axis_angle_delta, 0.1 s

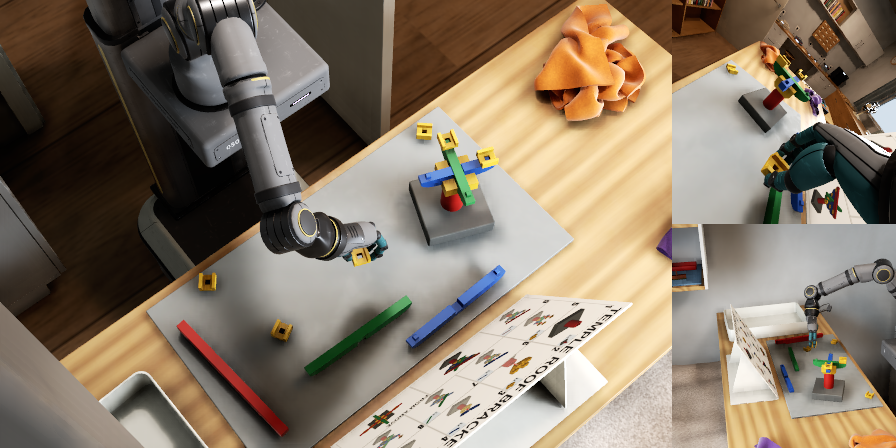R 528 -32 972, 0 0 -100, 33 94 -1, 22, tips 14 25 106, 19 60 108, 2 60 109. Camera 1000 -398 2268, -37 26 -89, 62 78 -3

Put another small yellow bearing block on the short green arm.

position: 1.4 7.3 2.6; rotation: 0.03 -0.11 -0.99 0.7; gripper: 0.8; thumb: 0.2 2.3 -0.8; index: -0.1 -1.2 -0.2; middle: 0.0 -0.9 -0.2
